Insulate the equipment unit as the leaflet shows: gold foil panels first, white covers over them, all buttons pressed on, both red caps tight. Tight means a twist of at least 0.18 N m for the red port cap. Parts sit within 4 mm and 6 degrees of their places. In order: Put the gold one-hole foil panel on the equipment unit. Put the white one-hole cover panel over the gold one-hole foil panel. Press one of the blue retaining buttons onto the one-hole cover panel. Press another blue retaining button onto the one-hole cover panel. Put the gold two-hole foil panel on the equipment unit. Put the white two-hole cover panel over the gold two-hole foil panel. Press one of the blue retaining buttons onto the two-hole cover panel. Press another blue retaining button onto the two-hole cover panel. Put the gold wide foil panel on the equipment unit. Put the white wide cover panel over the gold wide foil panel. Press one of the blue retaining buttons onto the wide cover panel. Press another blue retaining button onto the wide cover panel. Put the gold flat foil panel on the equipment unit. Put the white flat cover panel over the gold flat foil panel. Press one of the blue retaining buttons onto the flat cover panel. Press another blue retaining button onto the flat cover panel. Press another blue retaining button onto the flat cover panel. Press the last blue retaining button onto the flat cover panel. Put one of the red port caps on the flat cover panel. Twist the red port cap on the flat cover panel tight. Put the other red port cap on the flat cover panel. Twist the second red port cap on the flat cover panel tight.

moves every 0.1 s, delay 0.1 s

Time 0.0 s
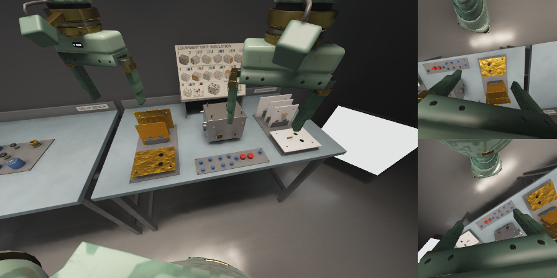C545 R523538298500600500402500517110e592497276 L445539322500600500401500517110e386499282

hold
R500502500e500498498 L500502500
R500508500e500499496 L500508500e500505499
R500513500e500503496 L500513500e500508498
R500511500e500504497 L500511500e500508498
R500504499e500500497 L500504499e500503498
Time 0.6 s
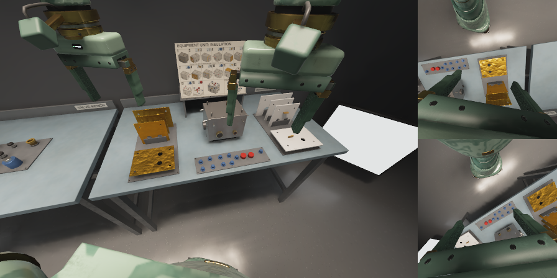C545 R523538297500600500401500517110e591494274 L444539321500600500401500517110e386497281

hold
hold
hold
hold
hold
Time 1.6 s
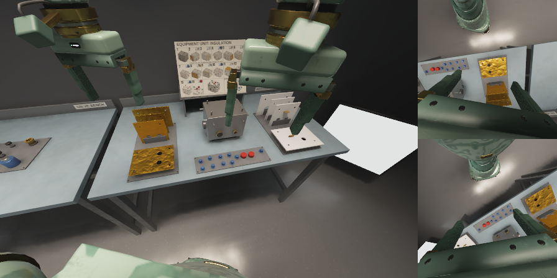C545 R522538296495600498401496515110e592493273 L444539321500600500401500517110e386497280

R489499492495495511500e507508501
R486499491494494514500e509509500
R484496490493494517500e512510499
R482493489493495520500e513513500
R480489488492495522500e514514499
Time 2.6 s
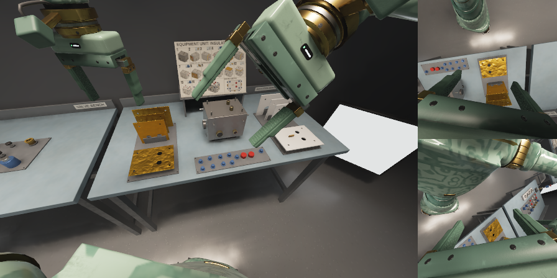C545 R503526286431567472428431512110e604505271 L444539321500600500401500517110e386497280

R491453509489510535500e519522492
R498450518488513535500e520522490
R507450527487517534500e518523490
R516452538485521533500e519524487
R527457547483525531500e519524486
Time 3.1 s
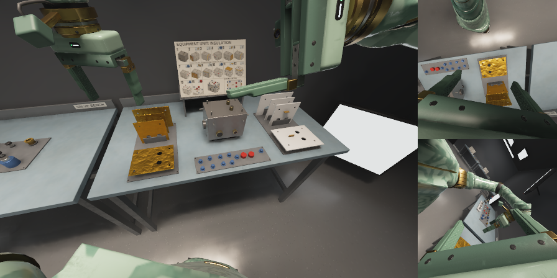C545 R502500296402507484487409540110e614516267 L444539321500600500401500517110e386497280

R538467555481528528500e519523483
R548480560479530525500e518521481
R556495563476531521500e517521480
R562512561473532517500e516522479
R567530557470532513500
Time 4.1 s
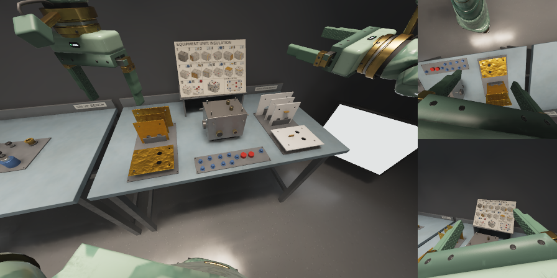C545 R564520353457510590589489544110e630536247 L444539321500600500401500517110e386497280

R553555511465522505500e499501502
R548554501465521504500e498501504
R542550492466519504500e497500506
R537546484468517503500e498500505
R533541478469514502500e498501505
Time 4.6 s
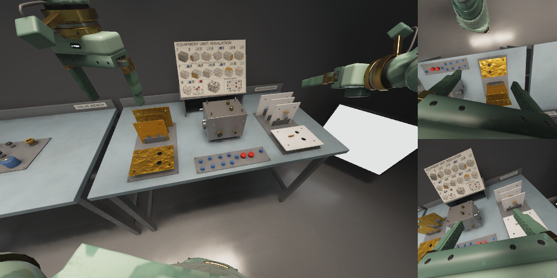C545 R588548352485562577599513508110e629536249 L444539321500600500401500517110e386497280

R529535474471512501500e497501506
R525530472472510500500e497500506
R521525470474508500500e497500506 L500500499
R519520471477506499500e498500504
R517515472479504499500e498500504
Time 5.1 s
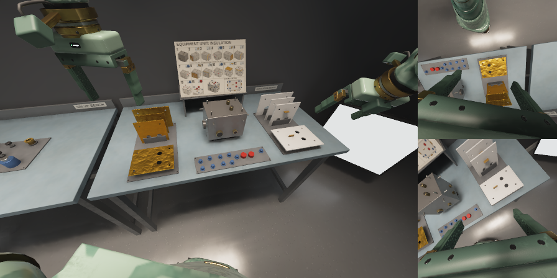C545 R600562339494589545598513487110e629537250 L444539321500600500401500517110e386497280

R516511474481503499500e498500504
R515508476483501498500e498500504
R513506479485500498500e498500504
R511504482487500498500e498502503
R510503485489500499500e498501504
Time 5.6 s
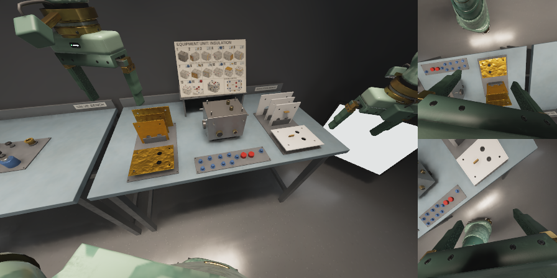C545 R609567327498599515598505482110e628537251 L444539321500600500401500517110e386497280

R509502488491499499500e498500504
R508501490493499499500e499500502
R507500492495499499500e499500502
R505500494496499499500e499500502
R503500496497500499500
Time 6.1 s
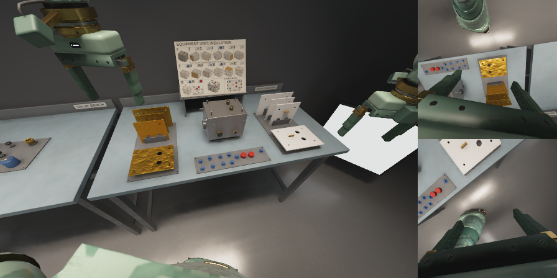C545 R613568321499600502599501483110e627538252 L444539321500600500401500517110e386497280

R502500497
hold
hold
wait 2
B502499502
B505497504
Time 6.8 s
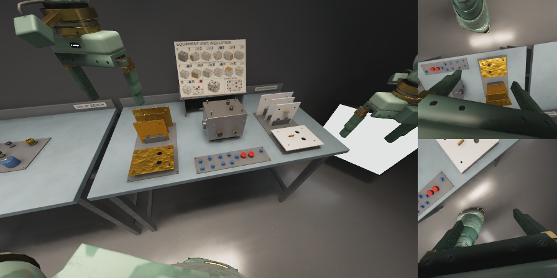C545 R614568320500600500599500483110e627538252 L444539321500600500401500517110e386497280

B508495505
B510494507
B512493509
B514492510
B516491512
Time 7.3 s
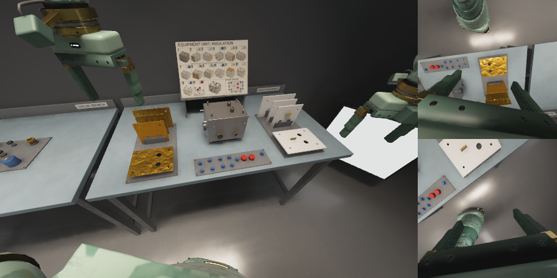C545 R614568320500600500599500483110e628538254 L444539321500600500401500517110e386497280

B519490514
B521488515
B522487516
B524486517
B526486518
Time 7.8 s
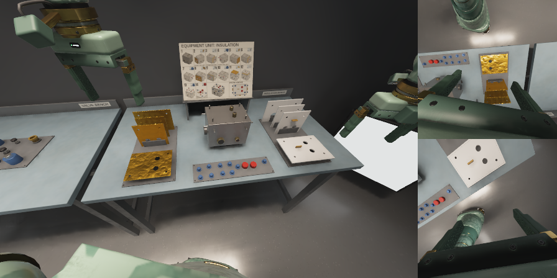C545 R614568320500600500599500483110e627538252 L444539321500600500401500517110e386497280

B527485519
B527484520
B528484521
B529484521
B530483522
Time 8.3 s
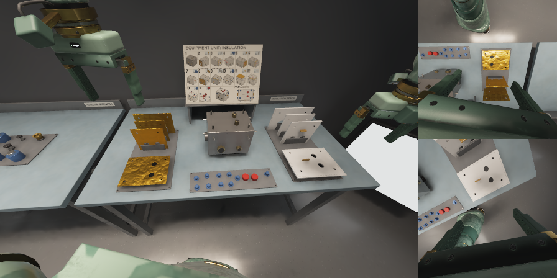C545 R614568320500600500599500483110e628538255 L444539321500600500401500517110e386497281

B530483522
B530483521
B530483521
B529484521
B528484521
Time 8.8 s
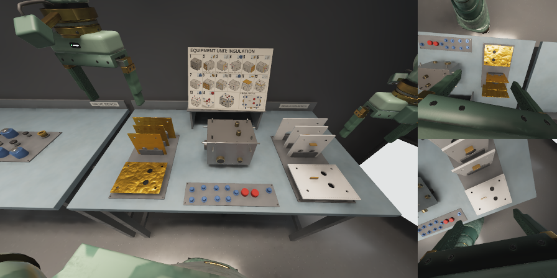C545 R614568320500600500599500483110e628538255 L444539321500600500401500517110e386497280

B527485520
B526485519
B525486518
B524487517
B522488515
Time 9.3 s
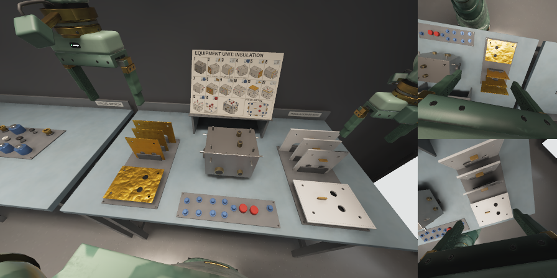C545 R614568320500600500599500483110e627538252 L444539321500600500401500517110e386497280

B520488514
B518489513
B516491512
B514492510
B511494508
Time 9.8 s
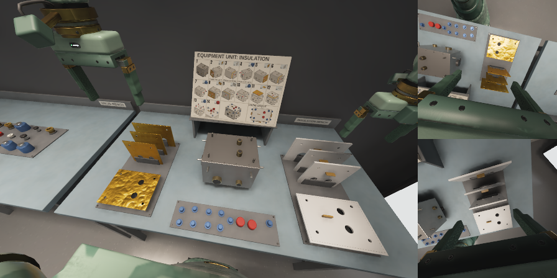C545 R614568320500600500599500483110e627538252 L444539321500600500401500517110e385497280

B509495507
B506496505
B504498503
hold
hold
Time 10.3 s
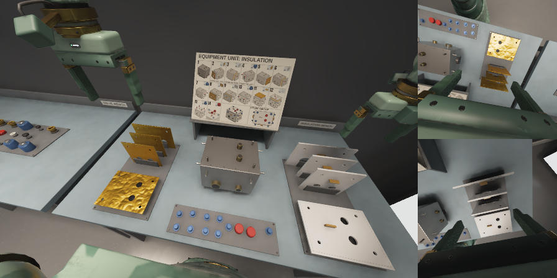C545 R614568320500600500599500483110e627538252 L444539321500600500401500517110e385497280

hold
hold
hold
hold
hold
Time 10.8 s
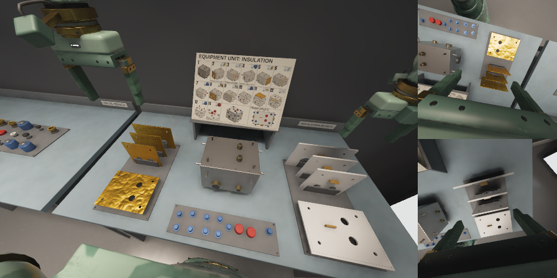C545 R614568320500600500599500483110e627538252 L444539321500600500401500517110e386497280

R498508501 L497507504500494500500
R497519502500500500460 L495516511500486500500
R498534500500500500460 L491529520500476500500
R500546498500500500460 L487540528500468500460
R502549495500500500473 L485546532500463500460
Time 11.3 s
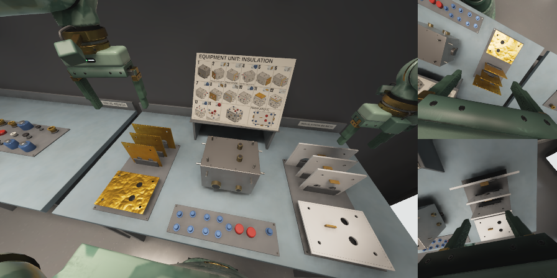C545 R613579321500600500598500483070e627542252 L442548327500600499400500491110e385500281

R504542495 L484548533501460500460
R504527497 L484549533501459500460e500524514
R502514499 L484550534501459500500e502527516
L483550535501459500500e504527516
L484548534501460500500
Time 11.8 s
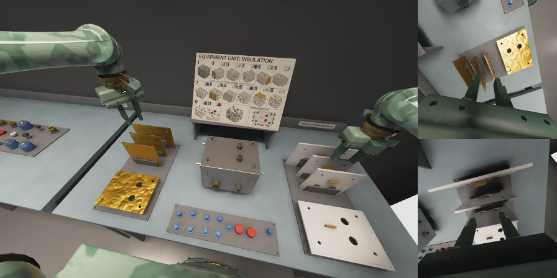C545 R614596319500600500598500482050e627552248 L433575345500600499433499425030e386511289

L486544530501464500500
L487537525501469500500
R500500499 L492524517502480500500
L496512509502490500500
L498504503501496500500
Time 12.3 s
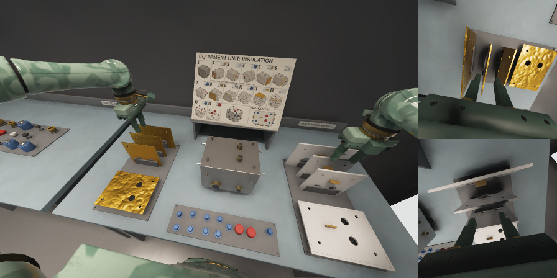C545 R614596319500600500598500482050e627552248 L427594358500600499480499402030e392520297

hold
hold
L500503499
L500509499
L500517500
L500522500
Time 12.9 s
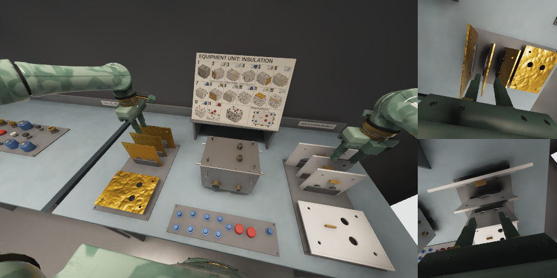C545 R614596319500600500598500482050e627552248 L426598359500600500482500402030e392522298

L500521500
L500518499
L500511499
L500505499
hold
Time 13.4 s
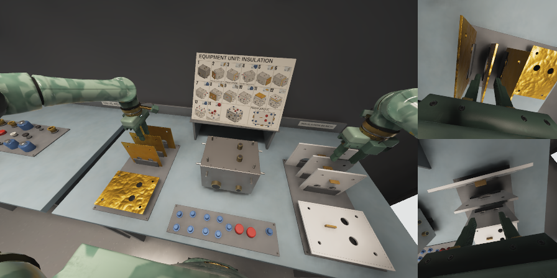C545 R614596319500600500598500482050e627552248 L426607358500600500482500402030e393526299

hold
L500499500500500500470
hold
hold
hold
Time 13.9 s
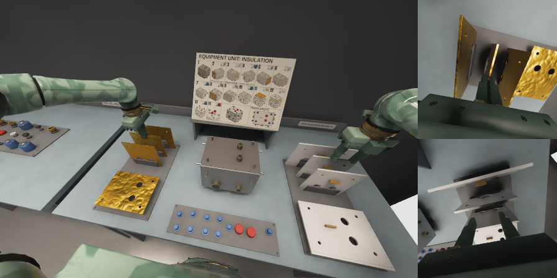C545 R614596319500600500598500482050e627552248 L427607359500600500482500402003e393526299

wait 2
L500496499
L500490499
L499477499
L500464499
L503457498500502500500
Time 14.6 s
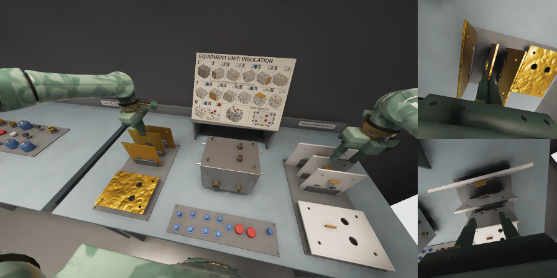C545 R614596319500600500598500482050e627552248 L426600358500600500482500402003e392524298

L508459496499507500500
L519473492499515500500
L530490487500524500500
L540503482500531500500e510498507
L546509480500535500500e514499510
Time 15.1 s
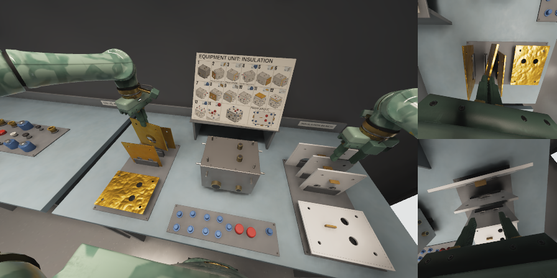C545 R614596319500600500598500482050e627552248 L439587353500600500450500413003e394517298

L548511479500536500500
L549510478500536500500
L549511478500536499500
L548511479500537499500
L547513479500537500500
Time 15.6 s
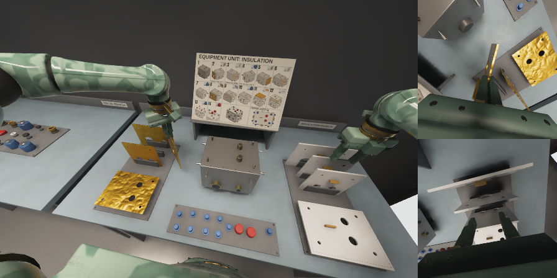C545 R614596320500600500598500482050e627552248 L465594342500600500406500465003e405520306

L546515479500535500500
L540514482500531499500
L532512486500525499500
L520507491500515499500
L510503495500507500500
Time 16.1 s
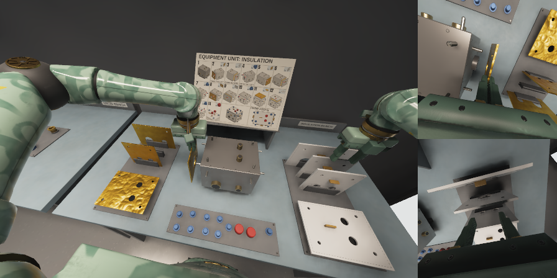C545 R614596320500600500598500482050e627552248 L485600333500600500401500515003e418526312

L503501498500503500500
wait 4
L500499499
hold
hold
hold
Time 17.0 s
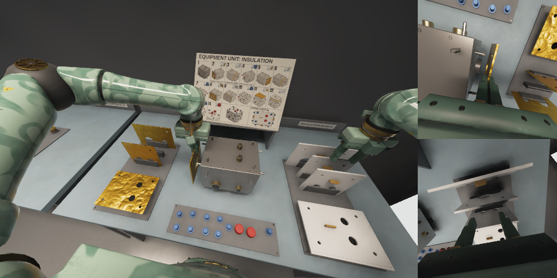C545 R614596320500600500598500482050e627552248 L486601333500600500402500518003e419526312

L501499499
L503499498
L505499498501500500500
L505500498
L505500498
L505500498
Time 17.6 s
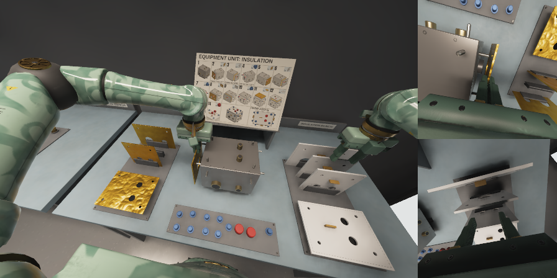C545 R614596320500600500598500482050e627552248 L488601332500600501402500518003e421526312

L506499499
L506499499
L505499498500500499500
L504500498
hold
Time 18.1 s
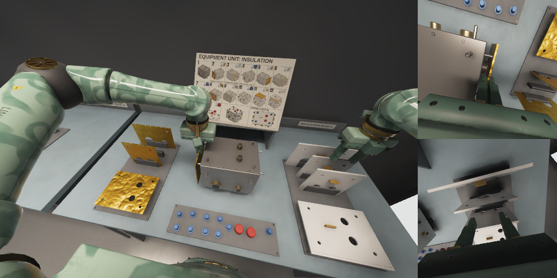C545 R614596320500600500598500482050e627552248 L491601332500600501402500518003e423526313

hold
L500499499
hold
R500500499 L500499499500500500510
R500504499 L500499499500500500506
R499509500
R499517500
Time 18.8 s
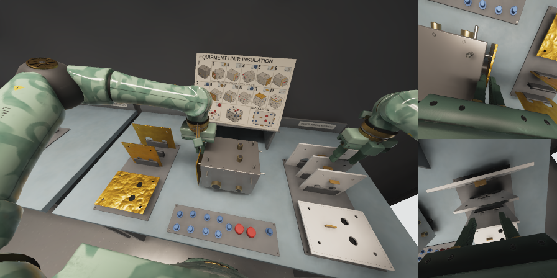C545 R614598320500600500598500482050e627553248 L491601332500600501402500518008e423526313

R500525501501499500500 L500498500
R499529502 L499494500
R499529503 L499489500
R500525503 L499484500
R501519503 L497481500
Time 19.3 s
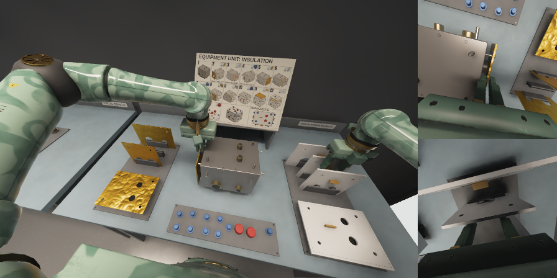C545 R614613321499600500599501483050e625560248 L491596332501600501402500518008e422523312

R500511502 L492485501499500501500
R500505500 L487493503
R500501500 L485504503
R500500500500500500460 L488514502499500500500
R500499500500500500460 L495520501
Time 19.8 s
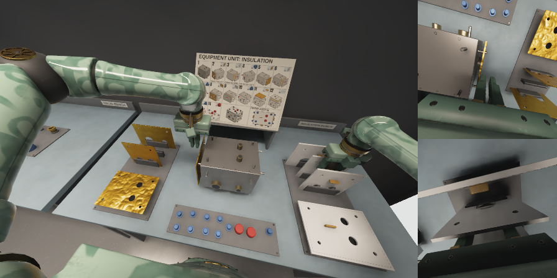C545 R614616322499600501599501483050e624562249 L485594333500600500402500518008e419522311

R500499500500500500460 L502520499
R500500499500500500490 L507514498
R500500499500501500490 L509508497
R500499499500501500490 L509503498
R500499500500500500500 L509501498
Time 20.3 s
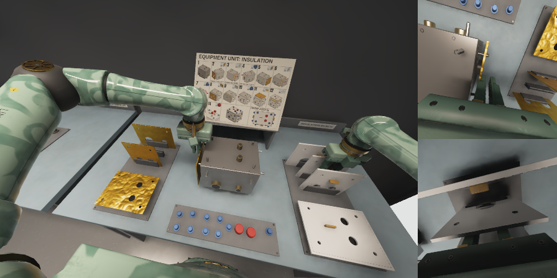C545 R614616322499600501598501483031e624562249 L488602333500600499402500518008e420527312

L507500498
L504500499
hold
hold
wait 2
R500495499 L496498500
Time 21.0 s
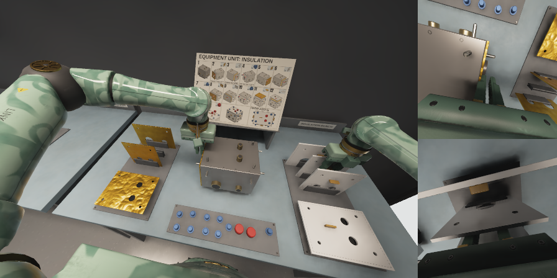C545 R614616322499600500599501483031e624562249 L490602332500600499402500518008e423527313

R500488499 L491496501501503501500
R499473500 L480493501501510504500
R498459500 L470490501502517508500
R493450500500501500500 L465490496502525512500
R484448501500503500500 L466493488501532515520
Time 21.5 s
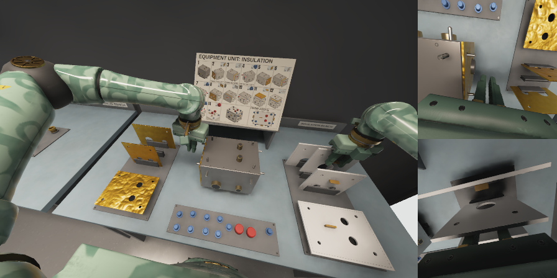C545 R614603322499600501598501483031e625557249 L480599333492600502407492535008e418525312

R470453502500506500500 L472499475499535517500
R456461504500509501500 L479506465497535518500
R447468505499513501500 L483510459495535520500
R442470505499517501500 L485511457494534520500
R440471505500519501500 L486513457492533521500
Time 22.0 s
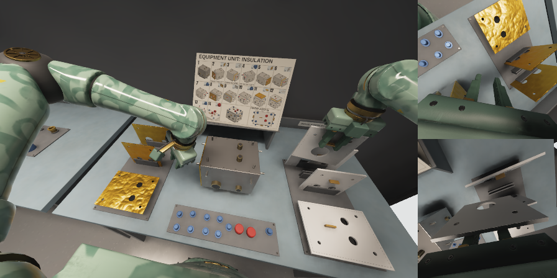C545 R593581323500600501594501466031e624545257 L468601317465593512453472584028e419522311

R440471505500519501500 L486516458489532522500
R440471505500519501500 L487521461487531522500
R441471506500520500500 L489524464486529522500e544525506
R441472506500520500500 L491524469487525520500
R440473505500520501500 L493521476488521517500
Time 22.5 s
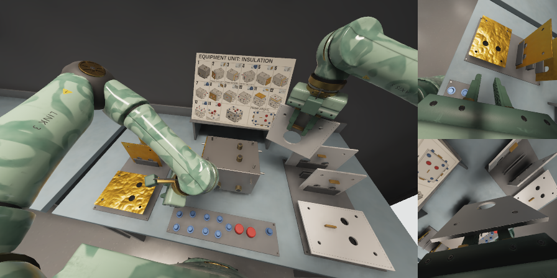C545 R561565326500600501576500435031e612530272 L461611296440577521517486598028e439527315

R439479504500520501500 L495514484492513511500
R438487503500519501500 L497507491496506505500
R437496503500519501500 L499502496498502502500
R435502503500520500500 L500500499
R435504503501520500500
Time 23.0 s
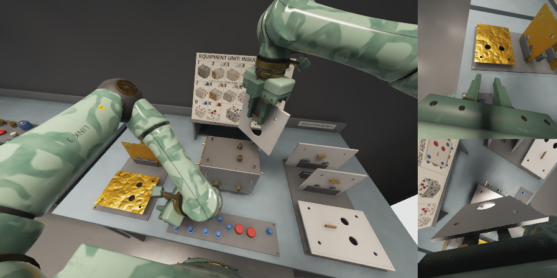C545 R525558328501600499543499410031e584514287 L460617290433570524535500594028e451535314

R435505502501519501500
R435505502501519501500
R435505502501520501500
R435506502501520501500
R439509503501519501500
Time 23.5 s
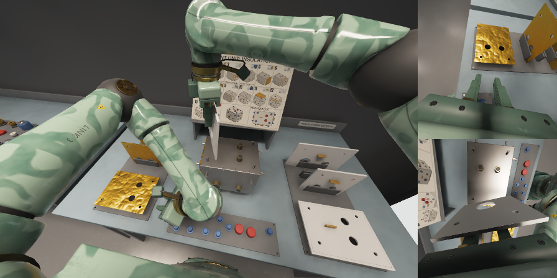C545 R493561329501600500511499401031e558512290 L460617290433571524534500594028e451535314

R452519503501518501500
R471523503501513500500
R488514502500506501500
R498504501
hold
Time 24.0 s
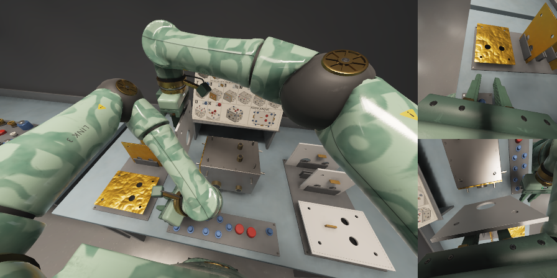C545 R475569330500600500488500401031e535517288 L460617290434571524534500594028e451535314

R501500499500500500500
hold
R500500500
R500501500
R500503499
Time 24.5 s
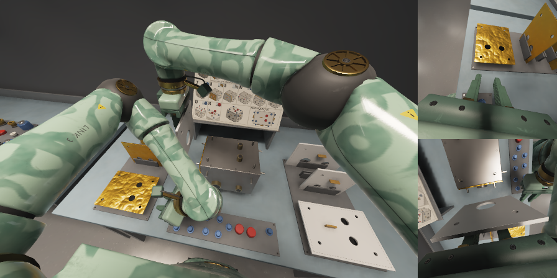C545 R476569330500600500488500401031e535517288 L460617290434571524534500594028e451535314

R501505499
R501505500
R502505500
R502505500
R501505500
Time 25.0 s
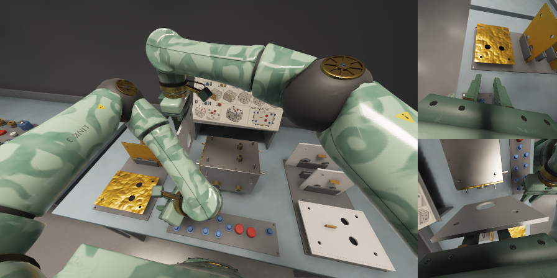C545 R476572330500600500488500401031e536519289 L460617290434571524534500594028e451535314

R501505500
R501505500
R501505500500501500500
R501505500
R501504500
